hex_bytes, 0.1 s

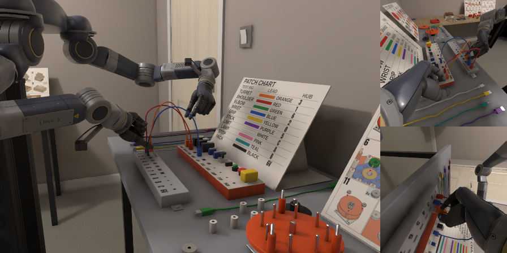R -126 244 826, 73 63 27, -35 0 94, 3, tips 14 34 124, 16 57 125, 7 45 63, -10 43 56, -22 42 51. L -2 190 1022, -54 82 -21, -36 0 93, 11, tips 15 -28 125, 15 -66 125, 6 -43 74, -10 -40 66, -21 -39 59. Base. Camera 316, 0 22 98, 100 0 0

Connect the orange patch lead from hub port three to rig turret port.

80C7FE80A7F27F3828FFF800800800800800800800800800800800800800800800800800800800800800E42800800800800800800800800800800800800800800800800800800
